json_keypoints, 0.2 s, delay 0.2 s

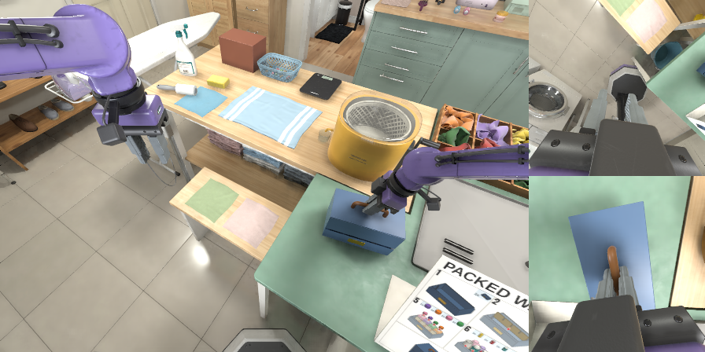R 475 -302 145, 8 22 -97, 94 -33 0, 11. L 451 220 393, 0 0 -100, 0 -100 0, 31. Base. Head 0 52. Camera 125 0 741, 62 0 -79, 0 -100 0
{"right": {"points": [465.4, -329.1, 261.3, 460.1, -296.9, 144.8, 489.6, -307.3, 144.8]}, "left": {"points": [450.6, 219.9, 512.7, 451.0, 194.3, 392.7, 450.9, 245.2, 392.7]}, "base": [0.0, 0.0, 0.000], "head": [0.000, 0.907]}

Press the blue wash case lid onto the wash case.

{"right": {"points": [464.6, -329.4, 252.2, 465.1, -299.0, 135.7, 484.2, -305.7, 135.8]}, "left": {"points": [450.5, 220.1, 512.8, 450.8, 194.5, 392.8, 450.7, 245.4, 392.8]}, "head": [0.002, 0.908]}
